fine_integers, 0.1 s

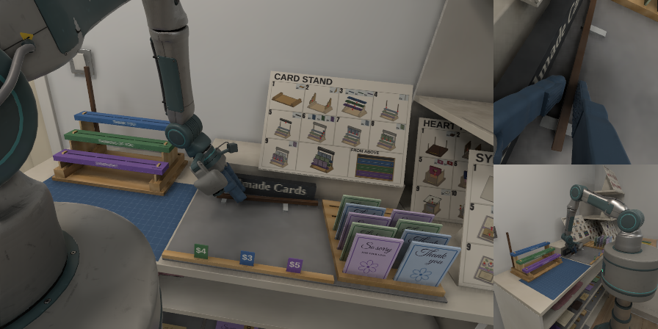R 451 -376 27, -17 -62 -77, -96 27 0, 16. Base. Camera -216 -193 478, 86 -25 -45, -24 -97 8
45072,-37597,2703,15318,-20129,5524,1631,0,0,0

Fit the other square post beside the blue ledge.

45070,-37607,2700,15318,-20130,5523,31,-1,-8,0
